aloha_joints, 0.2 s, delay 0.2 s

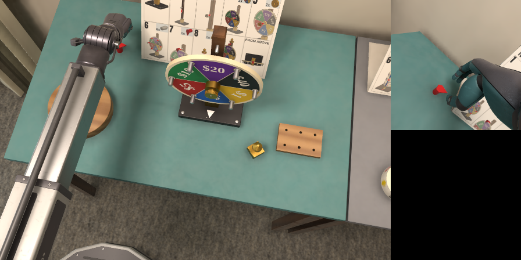R joints 2 85 271 6 -43 -10, 925 -8 101, 9 0 -100, 99 8 9, 41, tips 14 20 122, 24 75 123, 7 76 123, -8 31 78, -18 33 70. Torso joints 703. Base. Camera 315 -360 1131, 31 5 -95, 16 -99 0
[0.043, 1.486, 0.271, 0.108, -0.754, -0.172, 0.44, 0.014, 0.020, 0.122, 0.024, 0.075, 0.123, 0.007, 0.076, 0.123, -0.008, 0.031, 0.078, -0.018, 0.033, 0.070, 0.703, 0.000, 0.000, 0.000]

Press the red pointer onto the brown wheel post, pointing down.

[0.030, 1.470, 0.302, 0.133, -0.836, -0.222, 0.44, 0.015, 0.020, 0.122, 0.024, 0.075, 0.123, 0.007, 0.076, 0.123, -0.009, 0.031, 0.078, -0.018, 0.033, 0.070, 0.703, 0.000, 0.000, 0.000]
